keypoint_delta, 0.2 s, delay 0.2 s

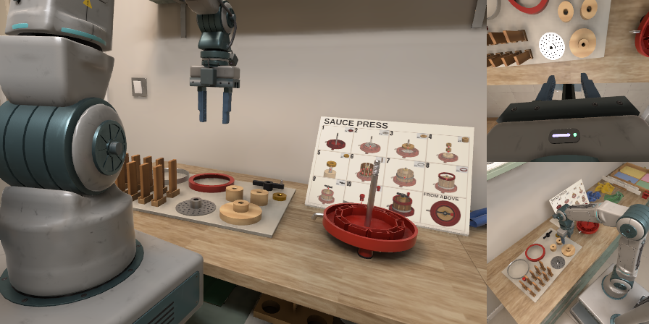R -68 71 713, 0 100 0, 94 0 -34, 50. Base. Camera 344, 1 24 97, 100 -4 0

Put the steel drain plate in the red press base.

R501500500500501499500501499 B525501556
